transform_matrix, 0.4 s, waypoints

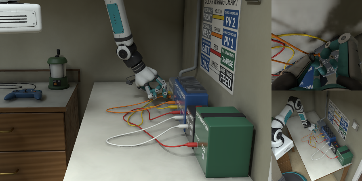R 681 74 43, 51 -25 -82, 74 -35 57, 38, tips 0 28 100, 26 -8 108, 16 21 147, -16 21 146, -25 -8 109. Base. Camera -27 -1052 456, 45 85 -28, 89 -46 0
matrix: 0.427 0.743 0.515 0.681 0.904 -0.349 -0.246 0.074 -0.004 0.571 -0.821 0.043; gripper: 0.038; thumb: 0.000 0.028 0.100; index: 0.026 -0.008 0.108; middle: 0.016 0.021 0.147; ring: -0.016 0.021 0.146; little: -0.025 -0.008 0.109
base: 0.000 0.000 0.000

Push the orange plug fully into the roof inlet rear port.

matrix: 0.422 0.742 0.521 0.680 0.907 -0.347 -0.239 0.076 0.003 0.573 -0.820 0.042; gripper: 0.035; middle: 0.013 0.018 0.147; ring: -0.013 0.018 0.147
